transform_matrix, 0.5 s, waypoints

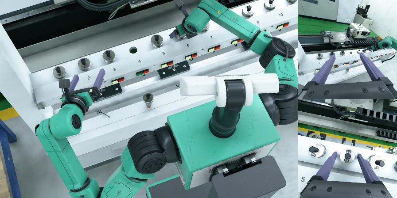R 585 -111 931, 44 5 -89, 12 -99 0, 66. L 390 280 1178, 78 -43 -46, -29 -89 34, 80. Camera -256 279 2338, 40 -11 -91, -34 -94 -3
right matrix: 0.888 0.116 0.445 0.585 0.104 -0.993 0.051 -0.111 0.448 0.001 -0.894 0.931; gripper: 0.066
left matrix: 0.560 -0.288 0.777 0.390 0.135 -0.893 -0.428 0.280 0.818 0.345 -0.461 1.178; gripper: 0.080

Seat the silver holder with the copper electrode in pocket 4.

right matrix: 0.888 0.115 0.445 0.585 0.103 -0.993 0.050 -0.112 0.448 0.001 -0.894 0.938
left matrix: 0.559 -0.288 0.777 0.390 0.134 -0.894 -0.428 0.280 0.818 0.344 -0.461 1.178
